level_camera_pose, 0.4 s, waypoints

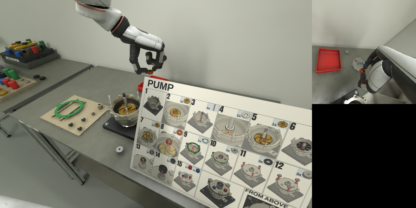R -32 271 540, 7 100 2, 94 -7 32, 7, tips 24 45 155, 25 84 157, 9 64 89, -15 61 80, -31 59 72. Camera 1321, -3 63 78, 100 5 0
R492568385507600502594493532007t500500500i500500500m500500500r500500500l500500500

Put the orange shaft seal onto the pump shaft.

R472568373504600504570494571000t501509497i501492496m500499500r500501500l501500500
